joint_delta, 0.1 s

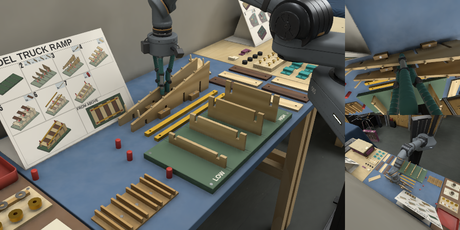R joints 26 23 65 66 -15 57 -54, 514 -423 36, 0 0 -100, -17 -99 0, 16. Torso joints 830. Base. Camera 487 691 572, -1 -87 -50, -100 1 0

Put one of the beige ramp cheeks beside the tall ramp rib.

R499502466518494519494484 B500500500
